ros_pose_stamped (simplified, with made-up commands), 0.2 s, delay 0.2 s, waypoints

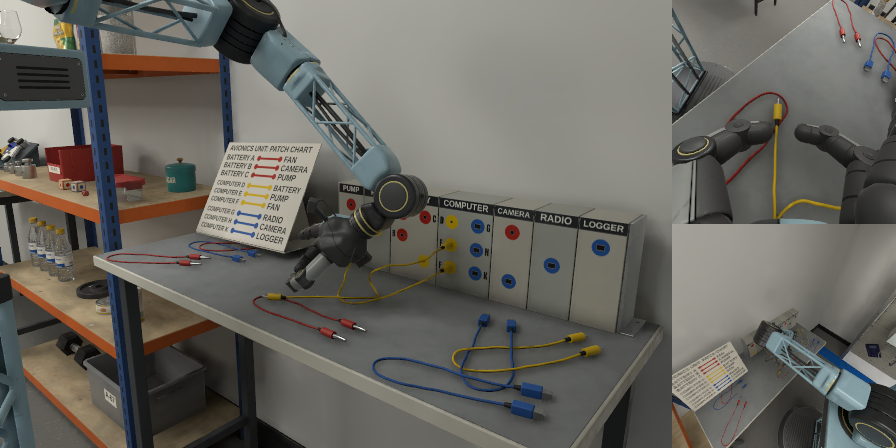R 466 -310 56, 1 78 -63, 97 13 18, 24, tips 0 -25 158, 30 125 157, 0 22 160, -30 125 157. Base. Camera -469 -713 412, 92 31 -24, 32 -95 -1
pose: {position: {x: 0.4664, y: -0.3102, z: 0.0561}, orientation: {x: -0.564, y: -0.705, z: -0.339, w: 0.264}}
gripper: {position: 0.0242}
thumb: {thumb_x: 0.0000, thumb_y: -0.0251, thumb_z: 0.1576}
index: {index_x: 0.0303, index_y: 0.1249, index_z: 0.1566}
middle: {middle_x: 0.0000, middle_y: 0.0224, middle_z: 0.1599}
ring: {ring_x: -0.0303, ring_y: 0.1250, ring_z: 0.1566}
base: {forward: 0.0000, left: 0.0000, turn_left: 0.000}

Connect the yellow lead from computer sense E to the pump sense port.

pose: {position: {x: 0.4574, y: -0.2957, z: 0.0528}, orientation: {x: -0.565, y: -0.705, z: -0.338, w: 0.264}}
thumb: {thumb_x: 0.0000, thumb_y: -0.0252, thumb_z: 0.1576}
index: {index_x: 0.0303, index_y: 0.1250, index_z: 0.1567}
middle: {middle_x: 0.0000, middle_y: 0.0220, middle_z: 0.1602}
base: {forward: 0.0003, left: 0.0000, turn_left: 0.000}
